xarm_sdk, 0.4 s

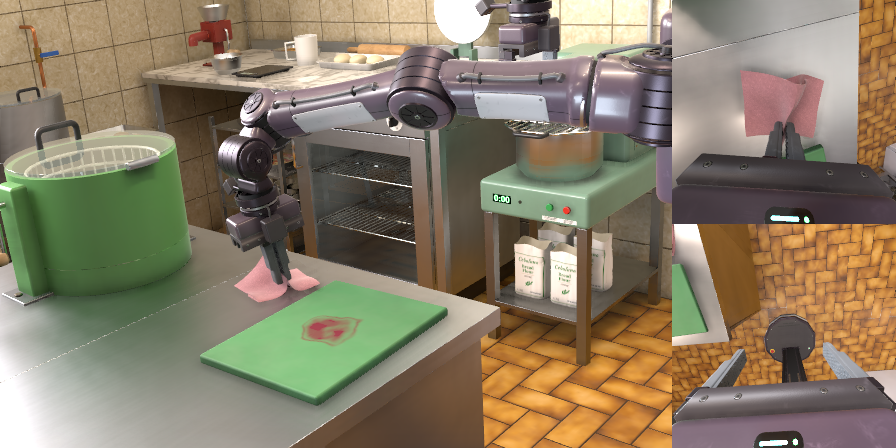R 375 31 1151, 0 0 -100, 0 -100 0, 110. L 632 386 911, -6 -16 -99, -32 -93 17, 5. Camera -353 1247 1443, 66 -67 -33, -73 -68 -9
right.set_servo_cartesian([374.8, 30.6, 1151.3, 179.9, 0.1, 0.0])
right.set_gripper_position(850)
left.set_servo_cartesian([631.9, 386.1, 910.6, 170.1, 0.0, -19.2])
left.set_gripper_position(37)

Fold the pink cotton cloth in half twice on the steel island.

right.set_servo_cartesian([374.4, 30.5, 1151.6, 179.9, 0.1, 0.0])
left.set_servo_cartesian([630.9, 372.6, 953.5, 168.7, -0.1, -17.4])
left.set_gripper_position(33)
